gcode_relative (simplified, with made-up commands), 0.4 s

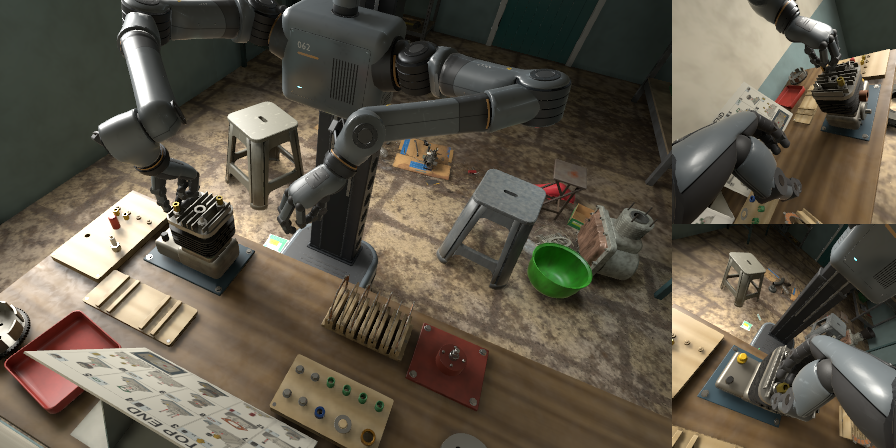R 568 -144 200, 21 -3 -98, -97 13 -21, 22, tips 16 28 123, 25 65 125, 6 66 125, -13 40 66. L 505 144 243, 0 0 -100, -83 56 0, 47, tips 17 -15 124, 26 -78 125, 6 -78 125, -13 -40 66. Base. Camera 1014 399 832, -65 -24 -72, -43 90 9

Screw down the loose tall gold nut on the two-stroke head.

T1 G91 G1 X2.5 Y0.4 Z0.4 A0.4 B0.6 C42.5 S21.9
T2 G91 G1 X0.0 Y0.0 Z0.0 A0.0 B0.0 C0.0 S47.4
